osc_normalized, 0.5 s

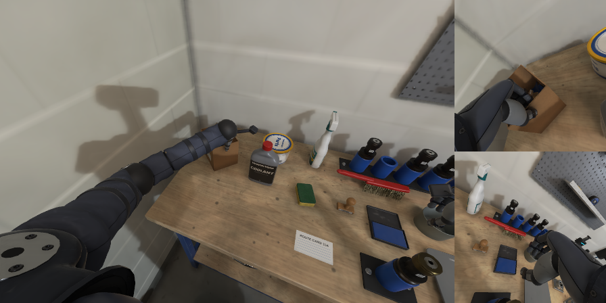R 523 -374 262, 16 -5 -99, 94 -31 17, 35, tips 15 22 124, 21 72 125, 4 72 125, -13 73 122, -27 74 109. L 682 261 135, 6 4 -100, -86 -51 -7, 0, tips 16 -38 124, 21 -54 125, 4 -50 125, -12 -48 122, -28 -51 110. Camera 125 30 693, 67 27 -70, 37 -93 0

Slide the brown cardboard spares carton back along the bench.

[0.001, 0.000, 0.000, 0.000, 0.000, 0.000, 0.26, 0.000, 0.000, 0.000, 0.000, 0.000, 0.000, 0.000, 0.000, 0.000, 0.000, 0.000, 0.000, 0.000, 0.000, 0.000, 0.351, 0.121, -0.001, -0.007, -0.001, 0.115, 1.00, 0.004, -0.050, -0.025, -0.007, 0.031, -0.011, 0.005, 0.010, -0.003, 0.000, 0.000, 0.000, 0.000, 0.000, 0.000]
